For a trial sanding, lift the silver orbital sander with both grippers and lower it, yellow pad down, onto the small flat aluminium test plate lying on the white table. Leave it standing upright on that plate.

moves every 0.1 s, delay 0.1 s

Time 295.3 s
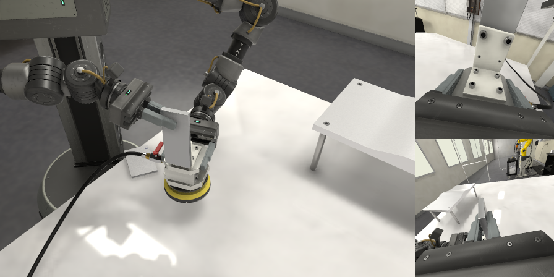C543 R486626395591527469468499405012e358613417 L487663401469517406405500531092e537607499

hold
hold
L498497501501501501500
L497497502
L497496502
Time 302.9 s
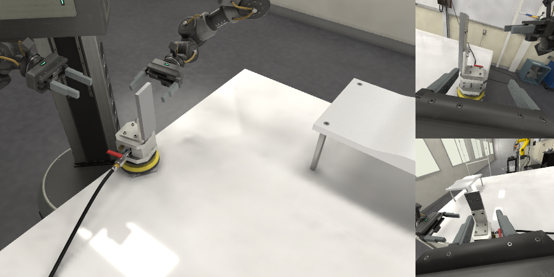C543 R422637443592525469468500405050e305649433 L456662473450517415414500551110e537609526

hold
hold
hold
hold
hold
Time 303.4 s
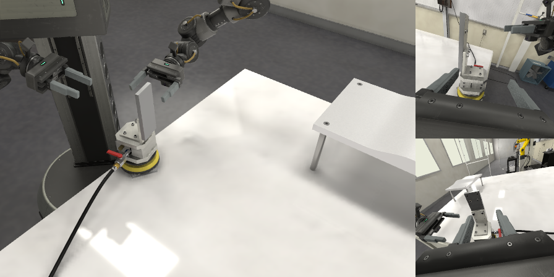C543 R422637443592525469468500405050e305649433 L456662473450517415414500551110e537609526

done
